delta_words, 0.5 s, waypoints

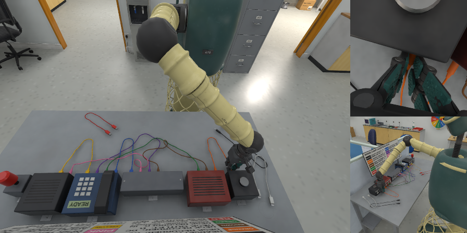R 317 730 310, 0 100 1, -100 0 -4, 11. Base. Camera 1593, 5 77 64, 100 -6 0

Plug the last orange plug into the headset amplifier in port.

R right 1 near 11 tipaway 0 close 11 B500500500
